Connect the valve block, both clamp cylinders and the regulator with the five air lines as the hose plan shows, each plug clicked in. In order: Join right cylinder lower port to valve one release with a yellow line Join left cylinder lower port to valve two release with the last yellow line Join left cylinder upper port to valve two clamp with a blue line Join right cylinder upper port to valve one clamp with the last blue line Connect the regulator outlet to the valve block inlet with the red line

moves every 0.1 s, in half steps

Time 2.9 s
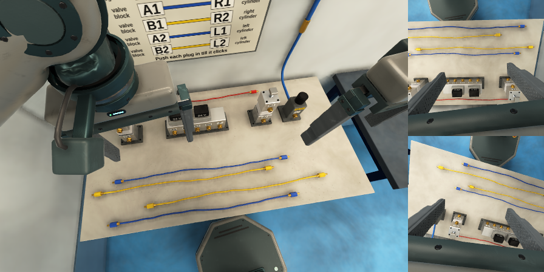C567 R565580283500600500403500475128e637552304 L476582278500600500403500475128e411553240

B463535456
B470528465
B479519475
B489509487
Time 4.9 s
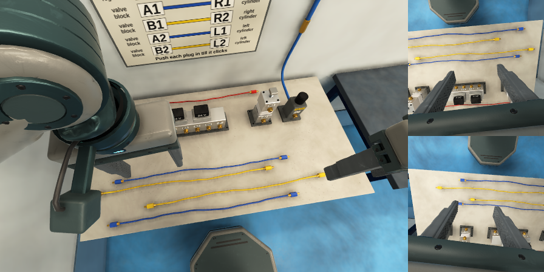C567 R568587267500600501400500496070e646551275 L474588271500600501403500476080e404552233

R498596526507542500460e531506486 L412596497506458502460e432526421
R500600527507544500500e520528500 L411596495506456502481
R500602530507544500500e511540508 L411598495506456502500
R501600528506544499500 L412598497506456502500
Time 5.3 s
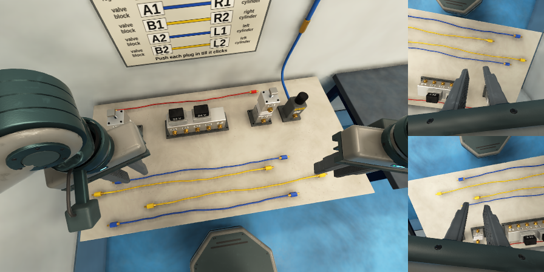C567 R567604272501600504402500521030e650553274 L459605271498600504412500453030e393558220

R501596528506542499500 L411598495505456504500
R500592527506542499500 L408598493505456504500
R500590527506542499500 L403592492505458504500
R500590527506540499500 L403590492505458504500
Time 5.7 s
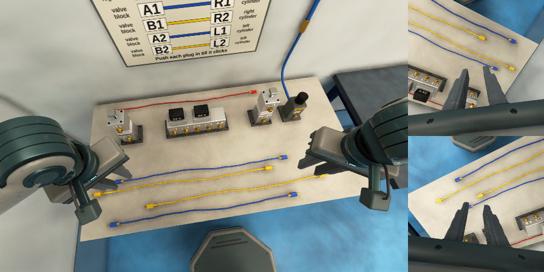C567 R567620277504600506410500544030e649561276 L444621270496600505426500432030e385568209

R498590529506540499500e489544514 L402588494504460505500
R499592532507540498500 L400588493504460505500
R499592534505538496500 L401586495504462505500
R500592533505538496500 L402584497504462505500
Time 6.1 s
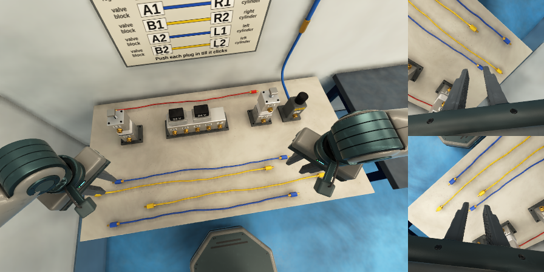C567 R567636283507599508423500564030e647568279 L427636269492600506444500417030e380576198

R500590533504538498500 L403586499504462505500
R503590530504538498500 L404588498502460507500
R503594530505540496500 L405592496502458507500
R505598526505542496500 L408596496502458507500
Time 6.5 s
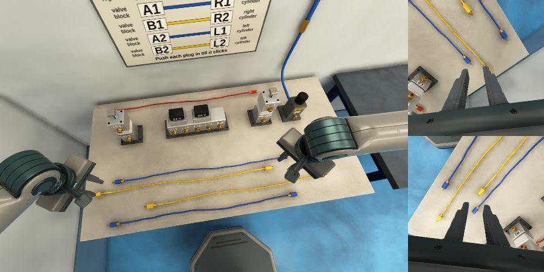C567 R567651288511599508439500579030e644578281 L410652269488599504464500407030e378582192

R505602524504544495500 L412600497502456507500
R504604521504544495500e476562509 L421602495502456507500
R503604520504546495500e470558510 L432602497502454507500
R502604517504544495500 L442598497501456508500
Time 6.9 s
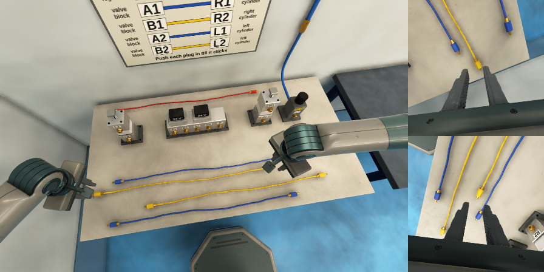C567 R567668293516599506461501592030e640588283 L396669269484599501489500401030e378586190

R502594514504540495500 L455590496501460508500
R504576511502534497500 L464574498502466507500
R502554507502524497500 L477554498502474504500e506514519
R503536502501516498500 L488536496500484503500
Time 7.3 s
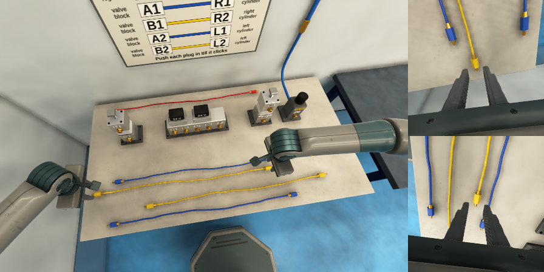C567 R567683295520598503482501598030e637597284 L389683269481598498510500401030e379591192

R502518501 L495518496502492501500
R503508500502504501500 L500506497502496501500
hold
R501498498
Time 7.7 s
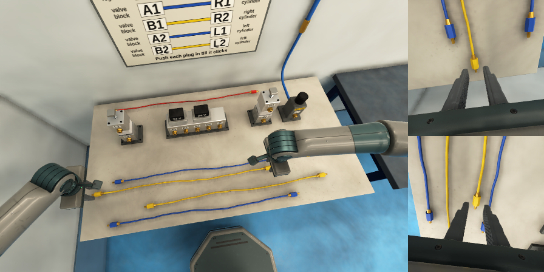C567 R567685295520598503485500599030e636598284 L388685269481598497514500401030e379591193

hold
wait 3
R502496497 L504494498
hold
hold
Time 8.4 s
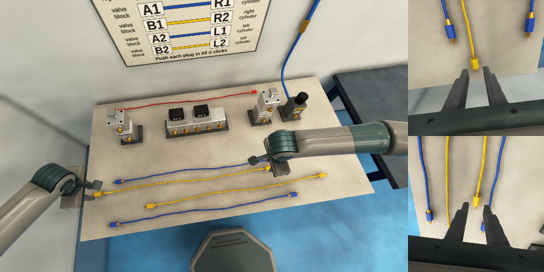C567 R567685295520598503485500599030e636598284 L388685269481598498514500401030e379591193

R504498498
hold
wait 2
R501522498 L506520499
R500544500 L509540502
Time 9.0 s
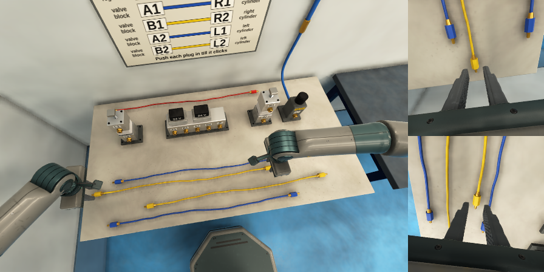C567 R567685295520598503485500599030e636598283 L389686269481598498514500401030e379592193

R498558499500502500500 L509554502
R499556502 L506550502
R500546500 L506542499
R501532498 L504530498
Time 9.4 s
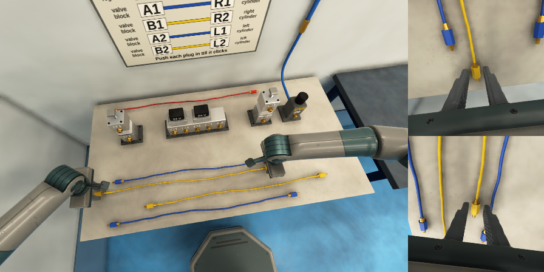C567 R567695296520598503486500599030e634604283 L390695269481598497514500401030e380595196

R501520498 L504520498
R501512498 L503510500
L503504500
hold
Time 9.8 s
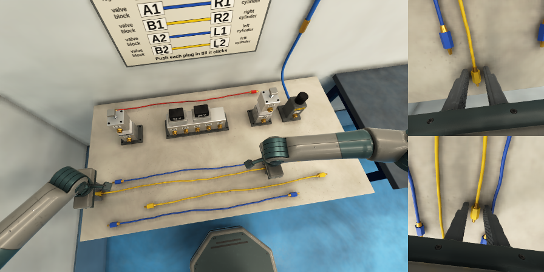C567 R567698295520598503486500599030e634606283 L390698269481598497514500401030e380596196

hold
R501498498500500500469 L502498497500500500469
hold
hold
